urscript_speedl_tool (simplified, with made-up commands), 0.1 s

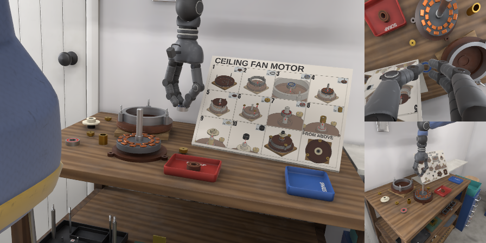R 17 210 1018, 0 100 0, -78 0 63, 9, tips 0 -14 177, 15 17 178, -15 19 178. Base. Camera 350, 2 26 96, 100 -7 0

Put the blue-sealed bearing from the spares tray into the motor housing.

speedl(in_tool([-0.023, 0.200, -0.017, 0.02, -0.01, -0.44]), a=5)
rq_move(255)
set_thumb([0.000, 0.000, 0.000])
set_index([0.000, 0.000, 0.000])
set_middle([0.000, 0.000, 0.000])
set_base([0.000, 0.000, 0.00])
